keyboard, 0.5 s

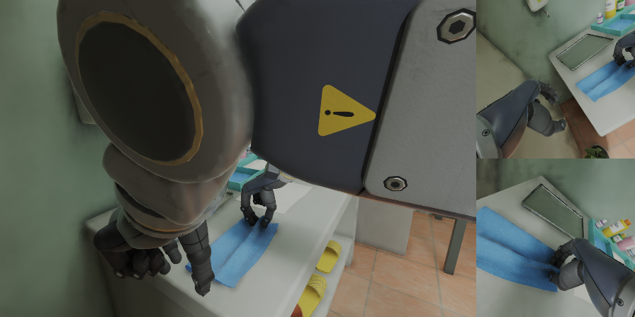R 33 297 471, 0 100 0, -79 0 61, 12, tips 15 33 123, 24 60 125, 6 60 124, -10 40 66, -21 39 60. L -71 190 209, 10 98 15, 77 2 -64, 42, tips 15 -18 125, 24 -75 125, 6 -75 125, -10 -40 66, -21 -39 60. Base. Camera 312, -2 29 96, 100 5 0

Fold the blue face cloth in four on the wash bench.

R> w1 z13 thumb 1 -7 1 index -1 7 0 middle 0 7 1
